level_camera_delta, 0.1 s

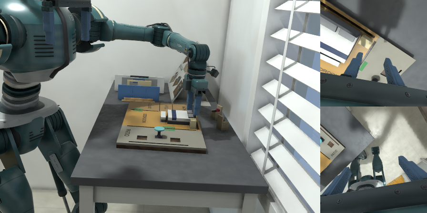R -218 108 844, 0 100 0, -48 0 -88, 110. L 147 381 1180, 0 100 0, 32 0 -95, 50. Base. Camera 487, 2 31 95, 100 -7 0

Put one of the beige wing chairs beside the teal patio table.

R500500500 L543495528500495500500
